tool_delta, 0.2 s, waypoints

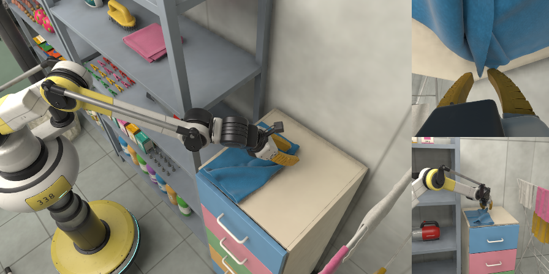R 197 859 610, 68 71 20, -28 0 96, 36. Camera 1927, -6 78 63, 100 8 0

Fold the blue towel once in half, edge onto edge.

R500500500500500500480
